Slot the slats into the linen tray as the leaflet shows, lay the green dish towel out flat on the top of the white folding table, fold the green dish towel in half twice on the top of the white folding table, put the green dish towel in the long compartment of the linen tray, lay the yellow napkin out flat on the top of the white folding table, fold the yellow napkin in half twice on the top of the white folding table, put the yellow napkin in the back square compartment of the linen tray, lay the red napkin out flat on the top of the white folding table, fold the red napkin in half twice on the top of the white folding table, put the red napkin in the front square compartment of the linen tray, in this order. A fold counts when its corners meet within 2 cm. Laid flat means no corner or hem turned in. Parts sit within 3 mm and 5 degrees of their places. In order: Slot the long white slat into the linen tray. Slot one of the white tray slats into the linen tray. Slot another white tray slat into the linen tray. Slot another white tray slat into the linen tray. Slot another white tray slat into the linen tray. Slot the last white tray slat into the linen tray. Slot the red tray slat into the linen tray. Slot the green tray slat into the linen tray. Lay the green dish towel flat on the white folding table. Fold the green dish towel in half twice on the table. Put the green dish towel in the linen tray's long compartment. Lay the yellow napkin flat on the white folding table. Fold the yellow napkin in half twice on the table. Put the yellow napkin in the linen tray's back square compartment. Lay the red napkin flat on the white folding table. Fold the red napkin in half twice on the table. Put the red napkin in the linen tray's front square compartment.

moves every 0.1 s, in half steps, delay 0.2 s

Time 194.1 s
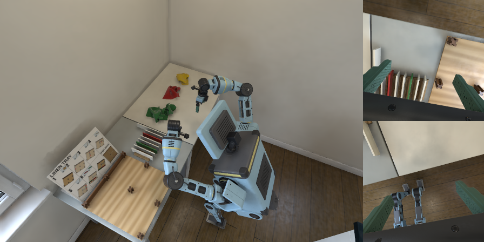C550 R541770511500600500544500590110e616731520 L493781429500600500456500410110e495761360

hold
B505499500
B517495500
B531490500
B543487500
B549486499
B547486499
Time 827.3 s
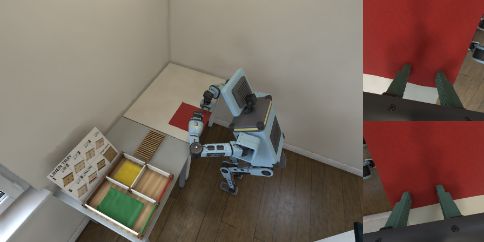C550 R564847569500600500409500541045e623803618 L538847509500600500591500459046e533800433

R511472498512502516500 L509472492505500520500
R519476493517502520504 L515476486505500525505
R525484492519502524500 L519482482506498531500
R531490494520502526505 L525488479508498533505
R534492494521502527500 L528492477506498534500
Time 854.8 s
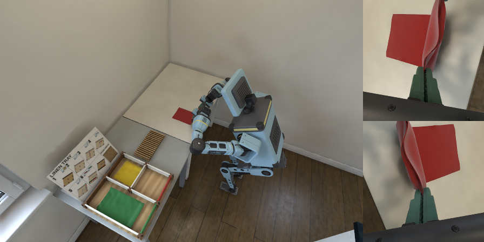C550 R545819559453588508420454537002e615793612 L532819529471586543580546462002e533783431

R462474518495500491500 L462476518495500491500
R462486518494500490500 L462488518494500490500
R464504518494500490500 L463506517496500489500
R465524516496500489500 L467522515496498489500
R467532515496500489500 L469530514494498490500
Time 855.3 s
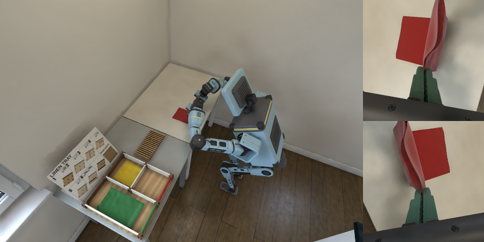C550 R534813563462592504416463539002e611788608 L521813534479590539584537460002e534781438

R469530514494500490500 L469532514494500490500
R469530514494500490500 L471530514496500489500
R469530514496500489500 L473528513496500489500
R471530514496500489500 L473526513495500491500
R476528514495502491500 L475528512495500491500
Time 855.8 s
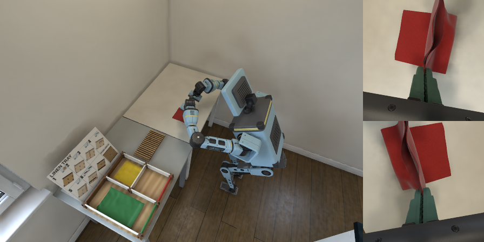C550 R525821567472596499412475541002e605791601 L513821538489593534588525459002e533785446

R479528512495502491500 L478528510494500490500
R481526511497500490500 L477526509495500491500
R478526510497500490500 L480526509497500490500
R477526509495500491500 L482526508497500490500
R482526508495500491500 L482524508495500491500
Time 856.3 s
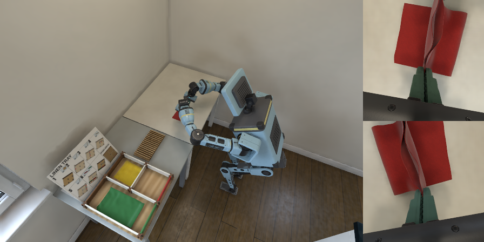C550 R519829571482598495410486542002e600793594 L506829541498596530589515458002e535788454

R486522508496500493500 L483522507496500493500
R491512505 L490514503498500497500
hold
R500500500502500499500
hold
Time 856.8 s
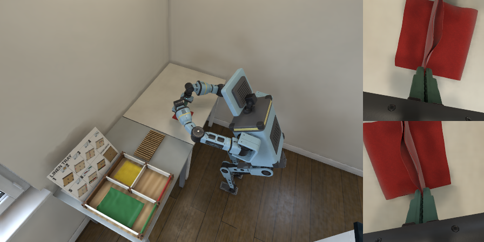C550 R515834573488599492410493542002e597793588 L502834542505596527590507457002e536790460

hold
hold
hold
L500500500499500498500
hold
hold
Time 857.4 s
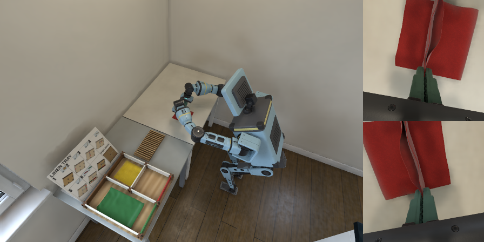C550 R515834573489599492410493542002e597793588 L502834542505596527590508457002e536790460

hold
hold
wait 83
R495508503 L493508504
R488516507 L488516507499500498500
R484520509 L486520508498500497500
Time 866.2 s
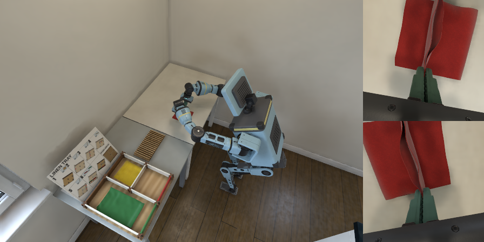C550 R515835573488599492410493542002e596793587 L501834543505596527590507457002e536790461

R484518509 L485518506498500497500
R485518506 L487518505
R485518506 L485518506499500498500
R485520506 L485518506498500497500
R487518505 L487518505
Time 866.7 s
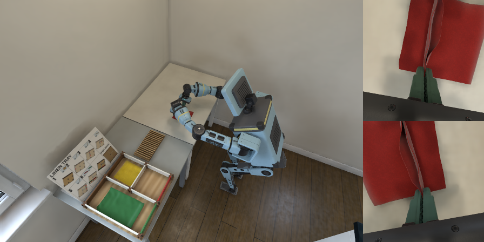C550 R510840575489599492409493542002e593794580 L497840544508596525590504457002e539792469

R493510504
hold
L500500500
hold
L500502500499500498500
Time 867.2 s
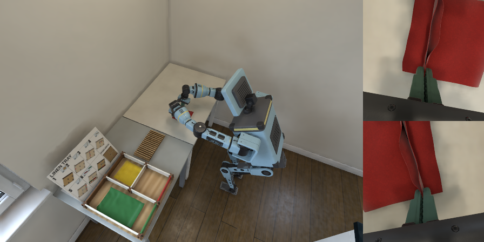C550 R509842576488599492410493542002e592794576 L496842545509596525590503457002e541793473

R502500503499500498500 L498502501498500497500
R504502507
hold
R500500504500500500514 L500500500500500500514
R498500504501500502507 L496500500501500502507
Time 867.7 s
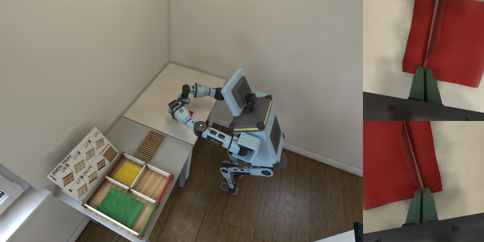C550 R509843576489599492409494542002e592794577 L496842546511596524590501457002e542793475

R493500504503500505515 L490502503500500504514
R489498504505500509500 L488500507501500506500
R487498505505500509516 L488498507504500507522
R485498506503500510500 L485498506504500507500
R481496507503500510509 L483498507504498507509
